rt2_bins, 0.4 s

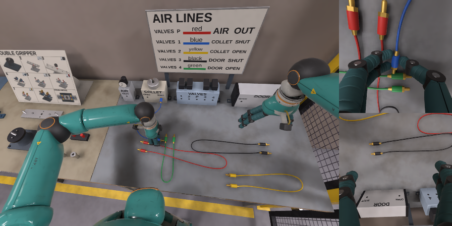R 445 -353 213, 0 0 -100, 0 100 0, 126, tips 0 -75 146, 12 74 147, -12 74 147. L 434 52 19, -2 -5 -100, 100 -1 -2, 10, tips 0 14 146, 12 -12 148, -12 -14 146. Base. Camera 149 -104 732, 51 14 -85, 13 -99 -8

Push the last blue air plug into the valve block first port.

0 128 128 128 128 128 128 0 128 128 128 128 128 128 128 128 128 128 128 128 128 128 128 255 128 108 116 128 144 119 128 144 121 128 128 128
